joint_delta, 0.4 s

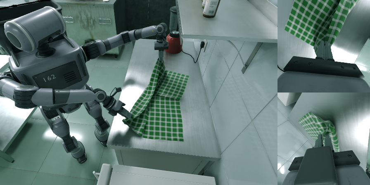R joints 106 -16 -116 68 -94 36 -23, 498 209 984, 44 48 -76, -72 -31 -62, 12. L joints 117 104 -91 79 -90 105 -63, 278 660 1053, 22 -11 -97, -63 -77 -5, 2. Torso joints 386. Camera 939 -52 1704, -55 42 -72, 61 79 -1

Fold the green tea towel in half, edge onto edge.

R525519520547567570087496 L370636575638594551229498 T501
